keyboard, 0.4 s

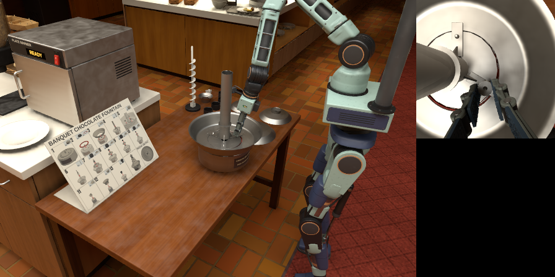R 141 781 1274, -20 98 8, 35 -1 94, 23. Base. Camera 923, 1 54 84, 100 -1 0

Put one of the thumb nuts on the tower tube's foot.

> z15
